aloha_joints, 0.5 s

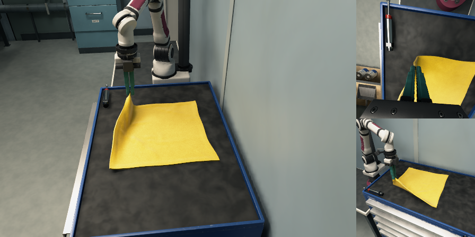R joints 20 14 87 -30 93 -51, 359 -142 1044, 1 -3 -100, -5 100 -3, 4. Camera 1242 -64 1585, -79 8 -61, 11 99 0
[0.357, 0.240, 1.519, -0.517, 1.628, -0.890, 0.05]

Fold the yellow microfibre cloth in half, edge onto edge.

[0.111, 0.169, 1.363, -0.698, 1.950, -0.791, 0.02]
